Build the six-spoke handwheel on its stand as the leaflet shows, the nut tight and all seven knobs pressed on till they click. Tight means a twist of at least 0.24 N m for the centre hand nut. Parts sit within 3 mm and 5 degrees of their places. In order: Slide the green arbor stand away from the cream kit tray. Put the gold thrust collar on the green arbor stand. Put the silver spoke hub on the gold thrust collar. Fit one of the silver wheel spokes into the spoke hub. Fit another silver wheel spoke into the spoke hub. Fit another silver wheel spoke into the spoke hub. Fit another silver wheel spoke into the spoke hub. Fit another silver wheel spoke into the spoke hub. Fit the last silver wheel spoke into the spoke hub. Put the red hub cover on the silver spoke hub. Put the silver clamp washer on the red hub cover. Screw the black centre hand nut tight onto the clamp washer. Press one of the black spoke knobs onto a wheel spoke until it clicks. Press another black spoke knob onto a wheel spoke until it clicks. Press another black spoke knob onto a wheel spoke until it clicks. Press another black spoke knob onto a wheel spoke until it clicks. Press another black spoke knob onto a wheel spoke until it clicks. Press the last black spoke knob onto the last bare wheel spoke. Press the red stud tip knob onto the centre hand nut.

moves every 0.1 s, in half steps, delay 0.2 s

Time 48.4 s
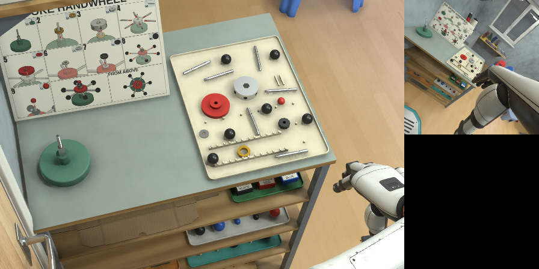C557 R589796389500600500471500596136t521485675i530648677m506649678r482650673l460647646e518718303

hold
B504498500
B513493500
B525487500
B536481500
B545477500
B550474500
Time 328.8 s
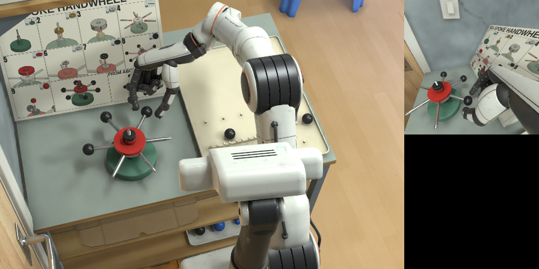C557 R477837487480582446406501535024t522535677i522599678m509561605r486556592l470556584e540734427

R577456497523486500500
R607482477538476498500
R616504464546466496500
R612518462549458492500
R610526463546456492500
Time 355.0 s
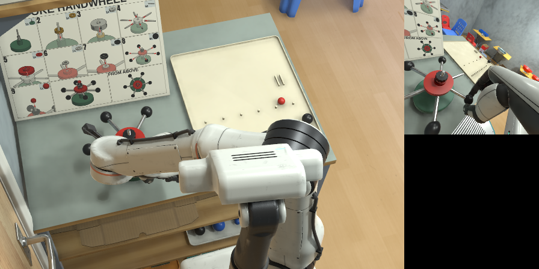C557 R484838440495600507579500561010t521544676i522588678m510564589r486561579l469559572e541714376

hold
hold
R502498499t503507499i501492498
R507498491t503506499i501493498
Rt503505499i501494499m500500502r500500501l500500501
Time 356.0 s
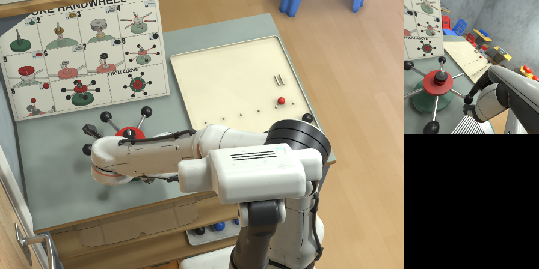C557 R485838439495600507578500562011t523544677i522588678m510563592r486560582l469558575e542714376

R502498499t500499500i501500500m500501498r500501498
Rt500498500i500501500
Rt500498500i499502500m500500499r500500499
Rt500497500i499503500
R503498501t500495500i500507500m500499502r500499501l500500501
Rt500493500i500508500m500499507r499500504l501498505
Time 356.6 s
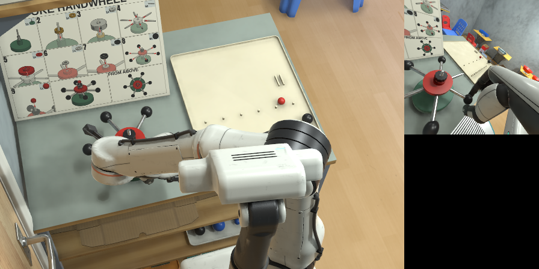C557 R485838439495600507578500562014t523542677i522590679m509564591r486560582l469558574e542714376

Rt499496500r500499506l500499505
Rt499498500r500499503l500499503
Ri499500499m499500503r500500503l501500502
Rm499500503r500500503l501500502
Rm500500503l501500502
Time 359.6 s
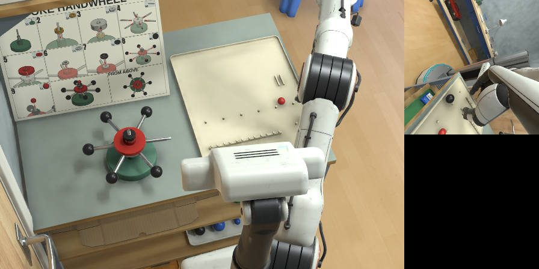C557 R581837490454587483532498405024t522535677i521598678m509562605r486557594l470555584e569744437

R502526499
R499514498
hold
hold
hold
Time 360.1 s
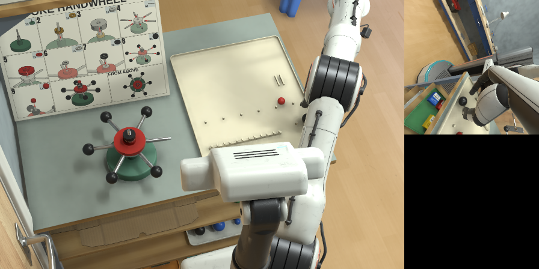C557 R584847492452586485528499404024t522535677i521598678m509562605r486557594l470555584e573750440

hold
hold
R497498495
hold
hold
hold
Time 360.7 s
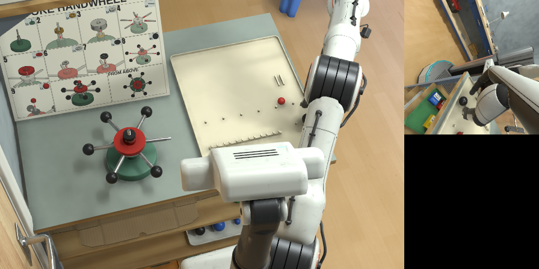C557 R584847491452586485528499404024t522535677i521598678m509562605r486557594l470555584e573749440

R497514499
R495528499
R496528498
R499518498
hold
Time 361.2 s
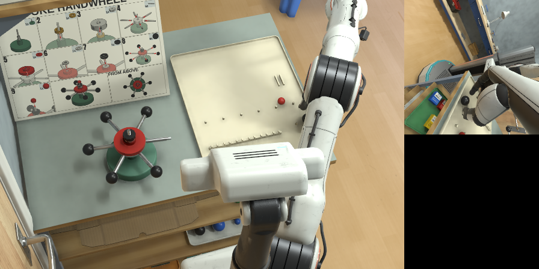C557 R583850491452586485528499404024t522535677i521598678m509562605r486557594l470555584e572751441

hold
hold
R502498499
R503498501
hold
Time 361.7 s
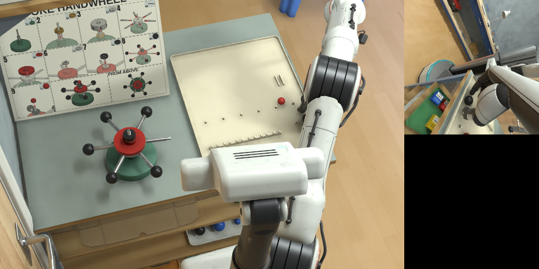C557 R583853492452586485528499404024t521535677i521598678m509562605r486557594l470555584e573751441

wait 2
Rt500505500i500496500
hold
Rt500505500i500496500
Rt500504500i500496500
Rt500504500i500496500
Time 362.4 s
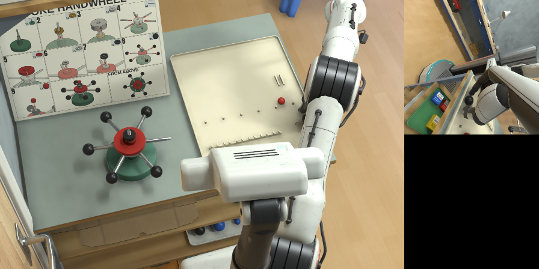C557 R584853492452586485528499404019t522538677i522596678m509562605r486557594l470555584e573752441

Rt500504500i500495500
Rt500504500i500495500
Rt500501500i500499500
Rt500504499i500496499m500500499r500500499l500500499
Rt500508497i501492497m500500495r500500496l501501496
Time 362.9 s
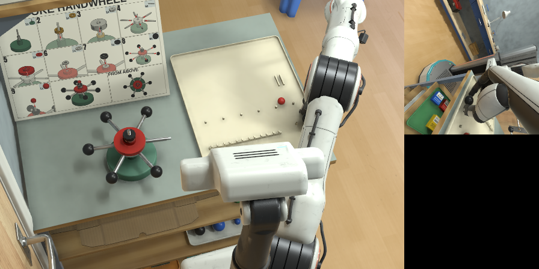C557 R584853492452586485528499404012t522543677i522591678m509562605r486557594l470555584e573752441

Rt500509497i501490497
Rm500500495r500500496l501501496
Rt500510498m500500496r500500496l501501497
Rm500500496r500500496l500501497
Rm500500496r500501496l500501497
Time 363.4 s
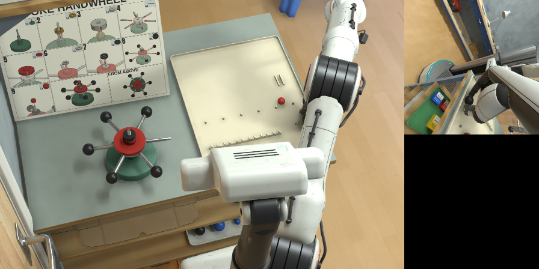C557 R584853492452586485528499404011t522544676i522590678m509562600r486557589l470556580e573752441

Rt501510498m500500496r499501496l500501497
Rm500500496r499501496l500501497
R501492497m500500496r499501496l500501497
R501480497
R499466498m500501497r500502498
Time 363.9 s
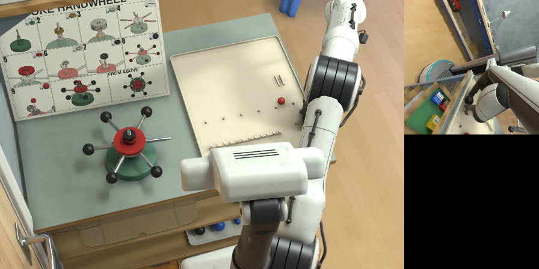C557 R584853492452586485528499404010t522544677i522590678m510562593r486558583l470558575e573752441

R499458498
R498466497
R498484497
R499496498
hold
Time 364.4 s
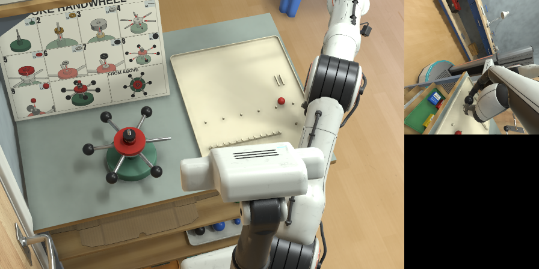C557 R584845492452587486528500404011t522544677i522590678m510563589r486560580l469559573e572749439

hold
R474482492507488512500
R448468486514474524500
R438468481520464534500
R438480481524458541500
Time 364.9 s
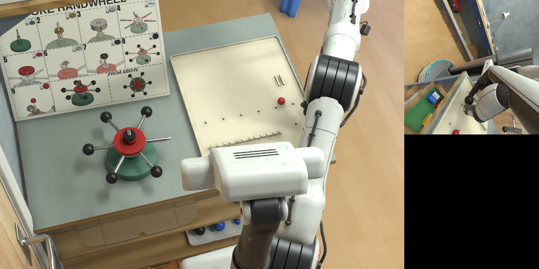C557 R581843491449585485532502405011t522544677i522590678m510563589r486560580l469559573e571747438

R440486482531456545500
R442490483534454545500
R442490483534456543500
R443490485535456540500
R444490487538456538500
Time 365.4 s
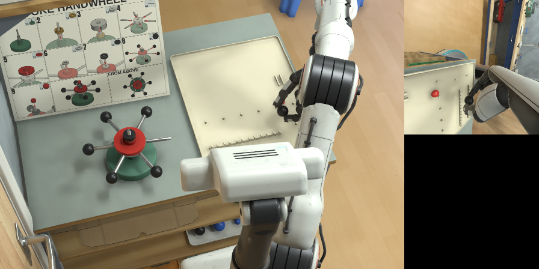C557 R563837486427564479557542429011t522544677i522590678m510563589r486560580l469559573e566736428

R442492488543458537500
R441490486545460534500
R443488485546458531500
R441486486548458527500
R438488485551460523500
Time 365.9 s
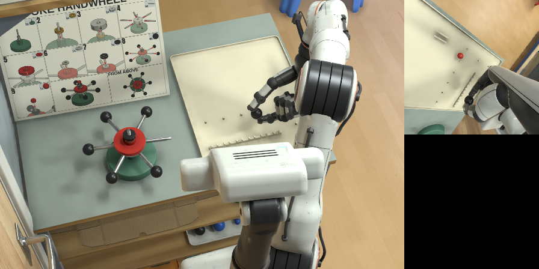C557 R546834482418545465554581478011t522544677i522590678m510563589r486560580l469559573e562727418

R434486483554460521500
R434486483554460517500
R432486482555460514500
R431486480555460511500
R426486481557458506500
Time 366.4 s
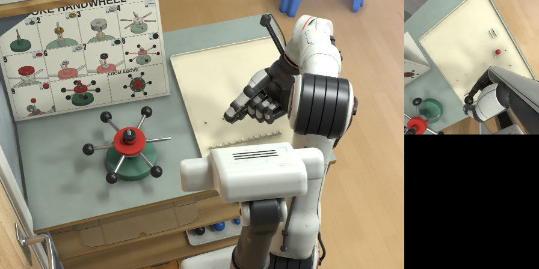C557 R529831477425546452529587539011t522544677i522590678m510563589r486560580l469559573e557720404

R423490480558460503500
R419494476554460501500
R418500471548460499500
R435508476534472499500
R457516481519486501500t499509497m499501500r500501499
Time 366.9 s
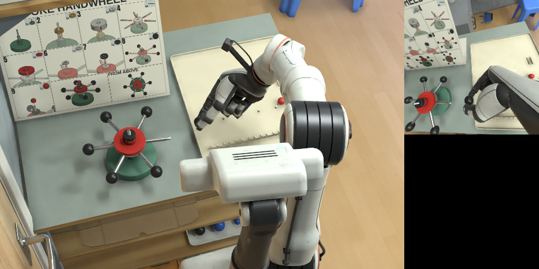C557 R509830472443567453498556583011t522544677i522590678m510563589r486560580l469559573e551715387

R476520486
R489522490501500502500
R497514495
hold
hold
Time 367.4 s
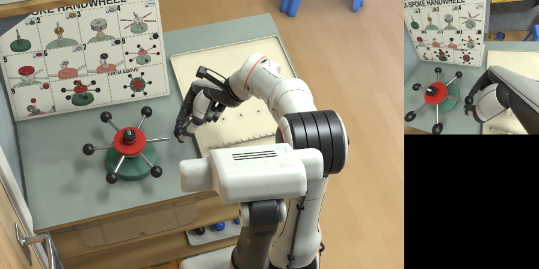C557 R498835467450576457484541590011t521544676i522590678m509564589r486561580l469559573e550714383

hold
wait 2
R503498501
Rt501509498
hold
hold
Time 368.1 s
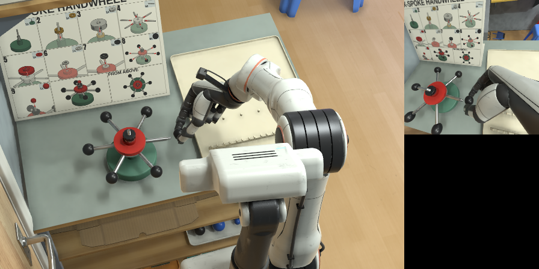C557 R498836468450575457485541590011t521544676i522590678m509564589r486561580l469559573e550714383

R495496496500502500500
R492494491501506502500
hold
hold
hold
R501498497
